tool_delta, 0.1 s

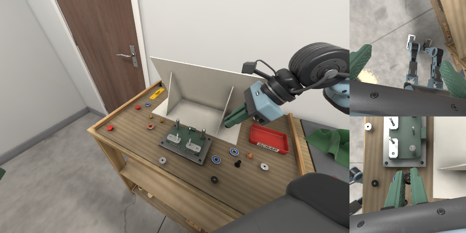R 167 262 275, -50 85 15, 29 0 96, 10. L -293 161 50, 0 100 0, 94 0 33, 110. Base. Camera 1290, 0 66 75, 100 0 0

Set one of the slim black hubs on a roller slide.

R545490530501505498490 L500500500 B500500500
